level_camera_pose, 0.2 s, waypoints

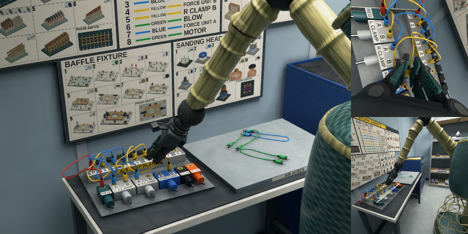R -86 816 1516, -54 80 28, 14 -24 96, 13. Base. Camera 931, -1 41 91, 100 2 0
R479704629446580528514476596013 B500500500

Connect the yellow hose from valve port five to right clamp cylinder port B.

R479703626438571534523475594007
